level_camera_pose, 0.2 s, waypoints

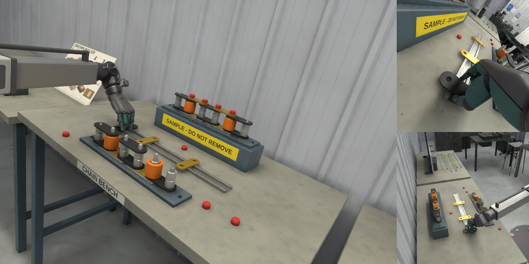R -216 440 1088, 5 100 7, 78 0 -62, 16, tips 16 21 123, 22 74 124, 5 29 74, -13 70 120, -28 85 105. Base. Camera 1311, 7 35 94, 98 -21 0
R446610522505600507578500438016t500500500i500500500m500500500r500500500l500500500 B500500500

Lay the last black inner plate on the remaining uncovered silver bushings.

R446609522505600506579500438001t501542483i500484498r502482494l500499500
